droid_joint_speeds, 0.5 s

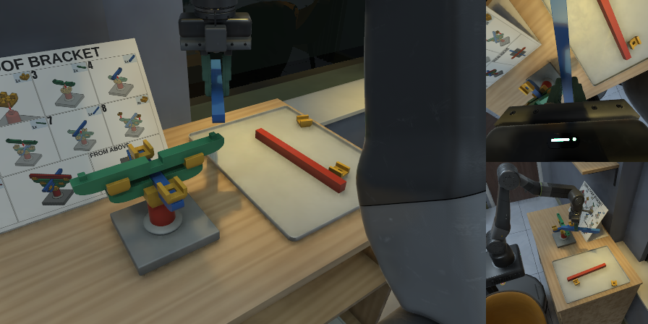R joints 0 31 78 0 71 28, 565 -70 234, 0 0 -100, -48 -88 0, 19. Torso joints 405. Base. Camera 49 217 488, 68 -46 -57, -55 -84 2

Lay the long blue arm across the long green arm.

[-0.41, -0.21, 0.31, 0.00, -0.10, -0.30, 0.92, 0.000, 0.000, 0.000, 0.000]
